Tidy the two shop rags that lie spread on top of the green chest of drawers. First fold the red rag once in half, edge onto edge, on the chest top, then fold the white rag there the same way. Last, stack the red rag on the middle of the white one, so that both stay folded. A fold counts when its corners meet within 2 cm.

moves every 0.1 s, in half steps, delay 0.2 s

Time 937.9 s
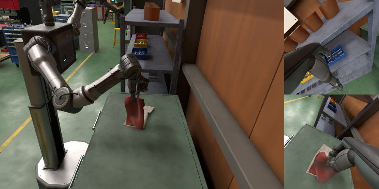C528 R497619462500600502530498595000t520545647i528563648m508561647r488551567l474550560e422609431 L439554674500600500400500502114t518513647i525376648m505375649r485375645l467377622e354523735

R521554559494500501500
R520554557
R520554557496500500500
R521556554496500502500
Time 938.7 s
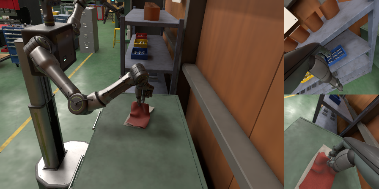C528 R505637481498600497530504595000t520545647i528563648m508561647r488551567l474550560e430624449 L439554675500600500400500502114t518513647i525376648m505375649r485375645l467377622e354523735

R501514513m498490495
hold
hold
hold
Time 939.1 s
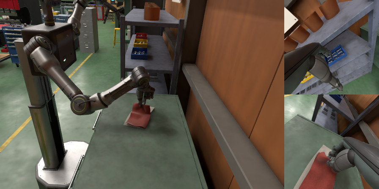C528 R506642485499600496530504595000t520545647i528563648m507561647r488551567l474550560e431627453 L439554675500600500400500502114t518513647i525376648m505375649r485375645l467377622e355524735

R498498501505500497500
R499498503514502496500
R500498504522504494500
R500498504529504491500
R501500506532504489500
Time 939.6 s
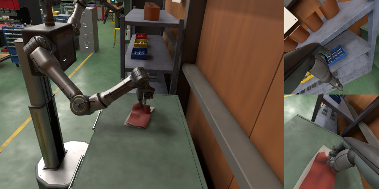C528 R507642486500600499530501595000t520545647i528563648m507561647r488551567l474550560e430628453 L439554675500600500400500502114t518513647i525376648m505375649r485375645l467377622e355524735

R501504506534504488500
R499510507534504488500
R499516507532504489500
R500522509532504489500
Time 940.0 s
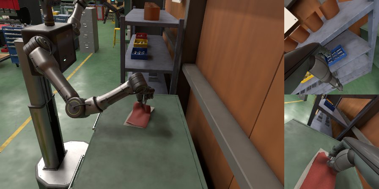C528 R507642488505599516532483593000t520545647i528563648m507561647r488551567l474550560e425630449 L439553674500600500400500502114t518513647i525376648m505375649r485375645l467377622e355524735

R501528511530504488500
R501528513524502491500
R501524511515502495500
R501514506
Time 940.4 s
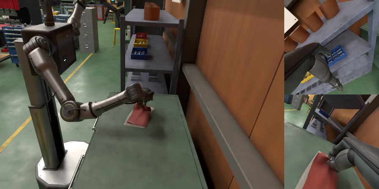C528 R508645490512593533532465588000t520545647i528563649m507561647r488551567l474550560e419634446 L439554674500600500400500502114t518513647i525376648m505375649r485375645l467377622e355524735

R499506503504500498500
hold
hold
hold
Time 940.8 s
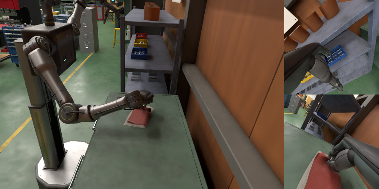C528 R509649492514591540532458585000t520545647i528563649m507561647r488551567l474550560e417637447 L439554675500600500400500502114t518513647i525376648m505375649r485375645l467377622e354523735

R498500501490500502500
R498502501479500508500
R498502505468498511500
R498504505460498514500
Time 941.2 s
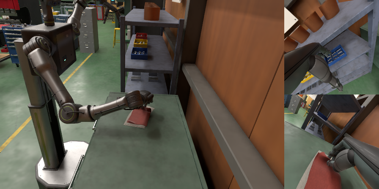C528 R509649492514592538532460586000t520545647i528563649m507561647r488551567l474550560e417637447 L439553674500600500400500502114t518513647i525376648m505375649r485375645l467377622e354523735

R499506507457496516500
R500506504457496516500
R499506503462496513500
R498504501469498510500
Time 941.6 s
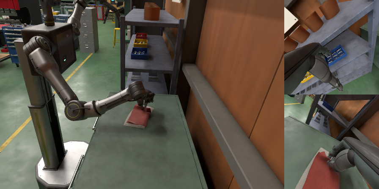C528 R508650492506598517533482593000t520545647i528563649m507561647r488551567l474550560e423635452 L439554675500600500400500502114t518513647i525376648m505375649r485375645l467377622e354523735

hold
R497500499490500502500
hold
hold
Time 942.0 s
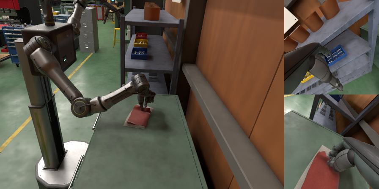C528 R508651491500600501532499595000t520545647i528563649m507561647r488551567l474550560e429634458 L439554675500600500400500502114t518513647i525376648m505375649r485375645l467377622e354523735

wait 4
R498498496
hold
hold
hold
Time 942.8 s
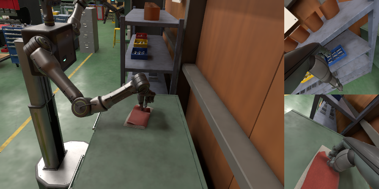C528 R508651491500600500532500595000t520545647i528563649m507561647r488551567l474550560e429634458 L439554675500600500400500502114t518513647i525376648m505375649r485375645l467377622e355524735

R497500499
R497504499
R497508499
R497510499
R497510499
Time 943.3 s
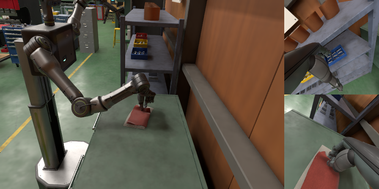C528 R508652491500600500532500595000t520545647i528563649m507561647r488551567l474550560e429634458 L439554675500600500400500502114t518513647i525376648m505375649r485375645l467377622e355523735

R497512499
hold
hold
hold
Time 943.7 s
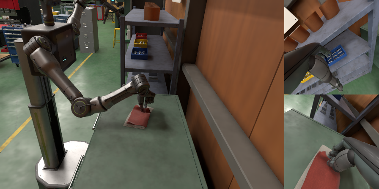C528 R508653491500600500532500595000t520545647i528563648m507561647r488551567l474550560e429634459 L439554675500600500400500502114t518513647i525376648m505375649r485375645l467377622e355523735

hold
R498510501t500517494i499495498m500497498r500499502l501499502
R499510503t499501499i500506500m501508501r500499504l501499504
R500510504t498491501i500513501m501515502r500498509l501496507
R501508506t498488501i500514501m500516502r500499506l501498508
R501508506t498486502i501511501m500513502r500500503
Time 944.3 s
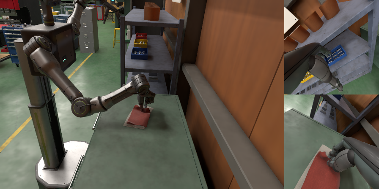C528 R509653491500600499532501595001t520545647i528565649m507563647r488550569l474549562e429634459 L439554675500600500400500502114t518513647i525376648m505375649r485375645l467377622e355523735

R500508504t498487502i500503500m500504501r500500502l500500502
R499508503t498488502r500500502l500500501
R501510502t498489502m500498500r500500502l500500501
R500510500t498490501r500500502
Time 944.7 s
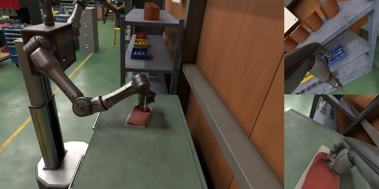C528 R509653493500600499532501595023t519538647i528578649m507579649r488549575l475547570e430635460 L439554675500600500400500502114t518513647i525376648m505375649r485375645l467377622e355524735

Rr500499502
Rt497493501
hold
hold
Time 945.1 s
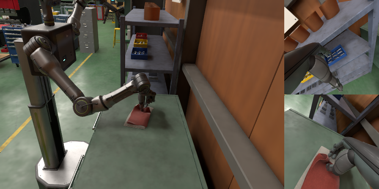C528 R509653494500600499532501595027t518532647i528577649m508577649r488548578l475547571e430635461 L439554675500600500400500502114t518513647i525376648m505375649r485375645l467377622e354523735

R498502496
R497504495t498495502
Rt498496502
Rt499498501
Rt499498501
Rt499499500
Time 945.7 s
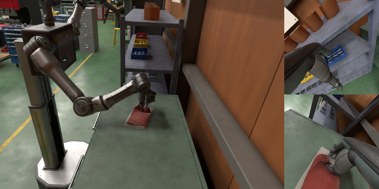C528 R509652494500600499532501595029t517531649i528577649m508577649r488548579l475547571e431634461 L439554675500600500400500502114t518513647i525376648m505375649r485375645l467377622e354523735

hold
Rt500499500
Rt500500499
Rt500501500
Rt501505500i500496500m500496500
R496504495t501505500i500495500m500494500
R495502494t501506500i500495500m500494500
R494502492t500506500i500495500m500494500
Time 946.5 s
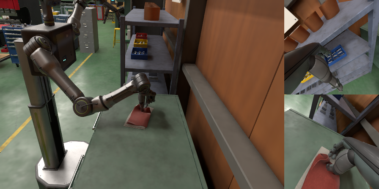C528 R509652494500600499532501595024t517534648i528575649m508575650r488548579l475547571e430634461 L439554675500600500400500502114t518513647i525376648m505375649r485375645l467377622e354523735

R496502491t500506500i500495500m500494500
R495504489t500506500i500494500m500494500
R495504489t500507500i500494500m500494500
R495504489t500506500i500494500m500494500
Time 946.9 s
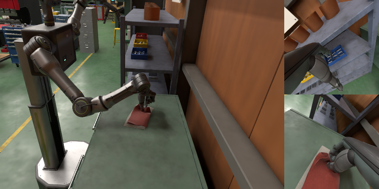C528 R509652493500600499532501595010t517540649i528569649m508567650r488548579l475547571e430634460 L439554675500600500400500502114t518513647i525376648m505375649r485375645l467377622e355524735

R496504491t500507499i500494499m500493499
Rt500508499i500493499m500493498
Rt500504499m500497498
Rt500508498i499497499m499494498
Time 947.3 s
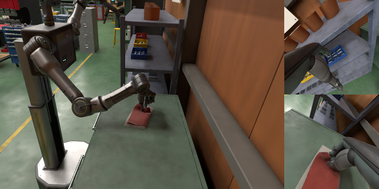C528 R509652492500600499532500595002t518543649i528563650m508563651r488548579l475547571e430634459 L439554675500600500400500502114t518513647i525376648m505375649r485375645l467377622e355524735

Rt501515496i498494498m499490496r500500498l500500498
Rt502521493i497491496m498488494r500500496l501500497
Rt502523492i497490496m498487494
R496506495r500500496l501501497
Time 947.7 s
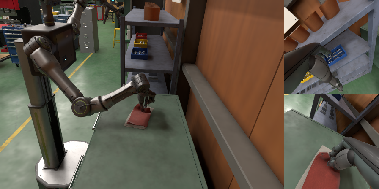C528 R509652492500600500532500595001t518544650i529562650m508563651r488548577l474547570e429634459 L439554675500600500400500502114t518513647i525376648m505375649r485375645l467377622e355524735

Rr500500497l501501497
Rr500500497l501501497
R496504495t503525491i497488496m500486493r500501497l500500497
R497498493504500500500t503529489i497486495m499484492r500501497l500500497
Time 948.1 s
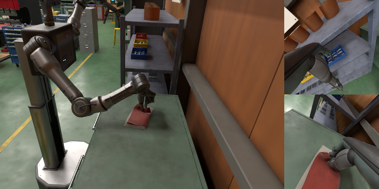C528 R509652492500600500532500595000t517544649i528562650m507562651r489548573l475548566e429634459 L439554675500600500400500502114t518513647i525376648m505375649r485375645l467377622e354523735

R495488489506500499500t503530488i497486494m498484491r500501497
R492476484510500498500r499501497l500501498
R490464478514500496500
R488456470517500494500r499501498l500501499
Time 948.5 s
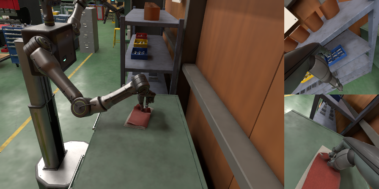C528 R508651491500600502532498595000t517544649i529561650m501560650r489549569l475548562e429634458 L439554675500600500400500502114t518513647i525376648m505375649r485375645l467377622e354523735

R487456468522500494500r500502499l500501499
R487458464523500493500r500502499
R488460466523500493500
R490468469519500493500
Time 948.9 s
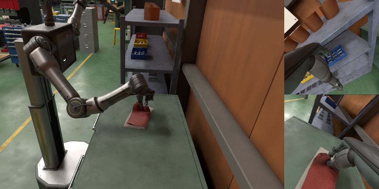C528 R507644487504599512532488594000t518545649i529562650m502560650r488550567l474549561e426631451 L439553675500600500400500502114t518513647i525376648m505375649r485375645l467377622e355524735

R492476477515500495500
R494486487
R496492495
hold
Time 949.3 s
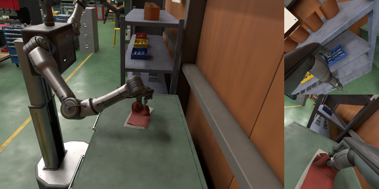C528 R506639483507597522531477592000t518545649i529561650m502560650r488551567l474550561e422628444 L439553674500600500400500502114t518513647i525376648m505375649r485375645l467377622e355524735

hold
Rm504487493
hold
hold
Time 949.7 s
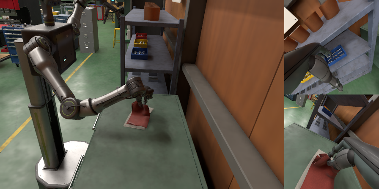C528 R506639482507597523531476592000t518547649i529561650m502557649r488551567l474550561e422627443 L439554675500600500400500502114t518513647i525376648m505375649r485375645l467377622e354523735

hold
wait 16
R496500497509500496500
R496502495519500493500
R494504492531500490500
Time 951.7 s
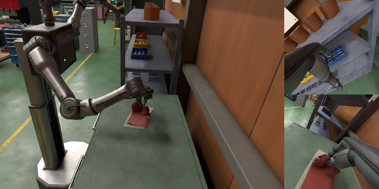C528 R506639482507597523531476592000t518547649i529561650m503558649r488551567l474550561e422627443 L439554674500600500400500502114t518513647i525376648m505375649r485375645l467377622e354523735

R494506487539500488500
R494508487542502487500
R494508487544502486500
R495508489542502485500
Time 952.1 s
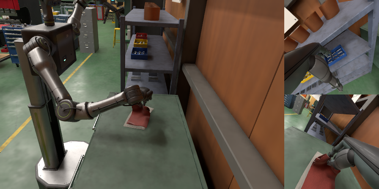C528 R506639482512591540528459586000t518547649i529561650m503558649r488551567l474550561e418629440 L439554674500600500400500502114t518513647i525376648m505375649r485375645l467377622e355524735

R496508491540500486500
R497506493534500488500
R496506495527500492500
R496502497517502494500
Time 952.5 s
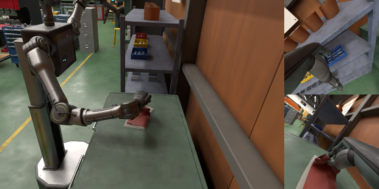C528 R505640481520578560524437574000t518547649i529561650m503558649r488551567l474550561e412633438 L439553674500600500400500502114t518513647i525376648m505375649r485375645l467377622e355524735

hold
hold
hold
hold
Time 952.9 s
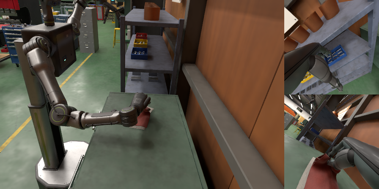C528 R505641481523571567523429567000t518547649i529561650m503558649r488551567l474550561e410635439 L439554674500600500400500502114t518513647i525376648m505375649r485375645l467377622e354523735

hold
R496506497
R496514495500498500500
R492520488
R491522482498498501500
R491518476
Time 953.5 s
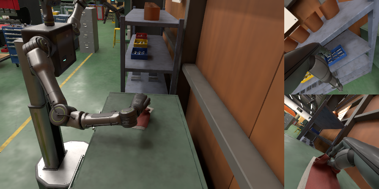C528 R505642481522571567522429567000t518547649i529561650m503558649r488551567l474550561e410635439 L439554674500600500400500502114t518513647i525376648m505375649r485375645l467377622e355523735

R490516474496500500500
R491518476494500501500
R491520480490500502500
R493520486490500502500
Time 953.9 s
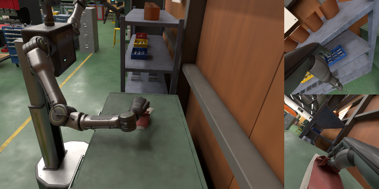C528 R504646477522572566522430568000t518547649i529561650m503558649r488551567l474550561e410635439 L439554674500600500400500502114t518513647i525376648m505375649r485375645l467377622e355524735

R495516489493500503500
R497510493495500503500
R496504497
hold
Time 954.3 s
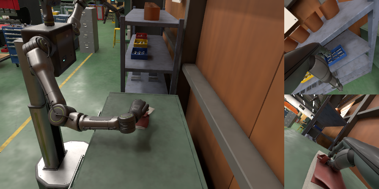C528 R503649474520575563523434571000t518547649i529561650m503558649r488551567l474550561e409634438 L439554674500600500400500502114t518513647i525376648m505375649r485375645l467377622e355523735

hold
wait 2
R502500508504502498500
R504502518507502497500
R506504528509502496500
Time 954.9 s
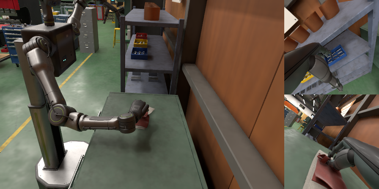C528 R503650474520576562524435572000t518547649i529561650m503558649r488551567l474550561e409634438 L439554674500600500400500502114t518513647i525376648m505375649r485375645l467377622e354523735

R507502534509500496500
R509502538507500497500
R509500538
R509500533
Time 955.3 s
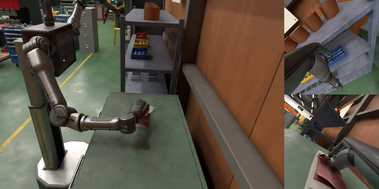C528 R504650479522572566523431568000t518547649i529561650m503558649r488551567l474550561e409637440 L439553674500600500400500502114t518513647i525376648m505375649r485375645l467377622e354523735

R506500526502500499500
R503498516
hold
hold
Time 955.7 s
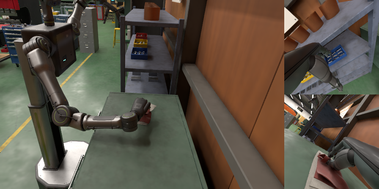C528 R506650484523571567522430567000t518547649i529561650m503558649r488551567l474550561e411639443 L439554675500600500400500502114t518513647i525376648m505375649r485375645l467377622e355523735

hold
R497488499498500501500
R497474499493500503500
R497450499486500504500
R496428497481500507500
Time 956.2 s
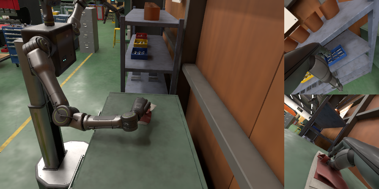C528 R506650484523571567522430567000t518547649i529561650m503558649r488551567l474550561e411639443 L439554674500600500400500502114t518513647i525376648m505375649r485375645l467377622e355524735

R495404494475500507500
R491388486469500510500
R491382476468500511500
R487384464469502510500
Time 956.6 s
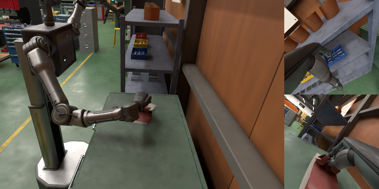C528 R506640484520578560525437574000t518547649i529561650m503558649r488551567l474550561e412634440 L439554674500600500400500502114t518513647i525376648m505375649r485375645l467377622e354523735

R482392451474502510500
R478400440477504508500
R473408429481504507500
R472418421485504505500
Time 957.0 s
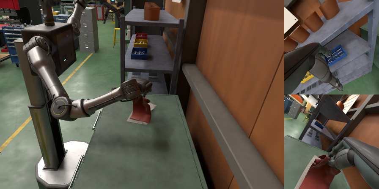C528 R504622478515588544529453584000t518547649i529561650m503558649r488551567l474550561e416620433 L439554675500600500400500502114t518513647i525376648m505375649r485375645l467377622e354523735

R465434412486508504500
R460454406489514505500
R455474400493520503500
R451488395495524504500
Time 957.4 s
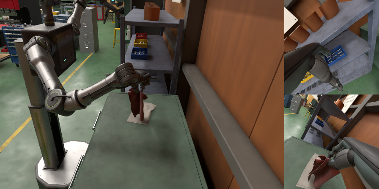C528 R500608465513593535533463587000t518547649i529561650m503558649r488551567l474550561e415607425 L439553674500600500400500502114t518513647i525376648m505375649r485375645l467377622e355524735

R450496393496524502500
R448498394496524502500
R448500394496524502500
R450500393497524504500
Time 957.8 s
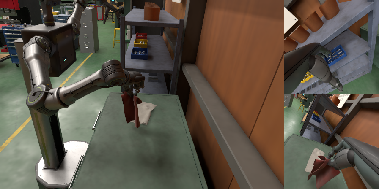C528 R493605447515594530544467583000t518547649i529561650m503558649r488551567l474550561e402600415 L439553674500600500400500502114t518513647i525376648m505375649r485375645l467377622e355524735

R450500393497524504500
R450500393496524502500
R450500393496526502500
R449500396496524502500
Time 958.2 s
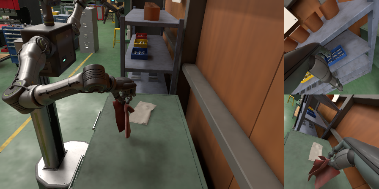C528 R484605429518595526556469577000t518547649i529561650m503558649r488551567l474550561e387591407 L439553674500600500400500502114t518513647i525376648m505375649r485375645l467377622e355524735

R450498398496524502500
R452498403496522502500
R460498415496520502500
R467498429496516502500
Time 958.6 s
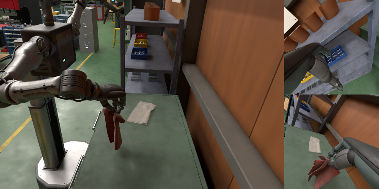C528 R476606410520595522567470568000t518547649i529561650m503558649r488551567l474550561e374582403 L439553674500600500400500502114t518513647i525376648m505375649r485375645l467377622e355523735

R474498450498512501500
R482498466498508501500
R487498482498506501500
hold
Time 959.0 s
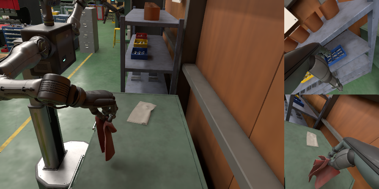C528 R471606397522596519573471562000t518547649i529561650m503558649r488551567l474550561e367576401 L439553674500600500400500502114t518513647i525376648m505375649r485375645l467377622e354523735

hold
hold
hold
hold
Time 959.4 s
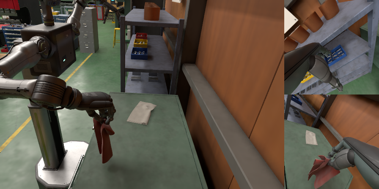C528 R469606394522596518575472560000t518547649i529561650m503558649r488551567l474550561e366574401 L439553674500600500400500502114t518513647i525376648m505375649r485375645l467377622e354523735

hold
R496496506
hold
hold
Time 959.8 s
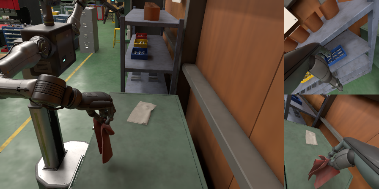C528 R469606394522596518575472560000t518547649i529561650m503558649r488551567l474550561e366574401 L439553674500600500400500502114t518513647i525376648m505375649r485375645l467377622e354523735

hold
hold
hold
hold
